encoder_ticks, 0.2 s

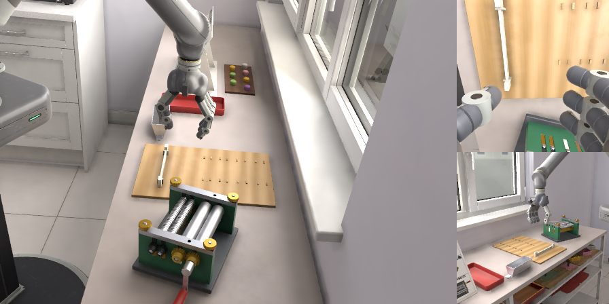R joints -50 32 0 106 -13 50 15, 402 410 195, 0 0 -100, 92 38 0, 71, tips 0 -48 176, 30 46 178, 0 46 178, -30 46 178. Torso joints 780. Base. Camera 960 -598 858, -32 78 -54, 89 44 10
1480,2410,2052,3249,1896,2612,2220,71,0,-48,176,30,46,178,0,46,178,-30,46,178,780,0,0,2048

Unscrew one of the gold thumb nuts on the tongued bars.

1528,2409,2046,3245,1899,2618,2178,72,0,-49,176,30,46,178,0,46,178,-30,46,178,780,0,0,2048
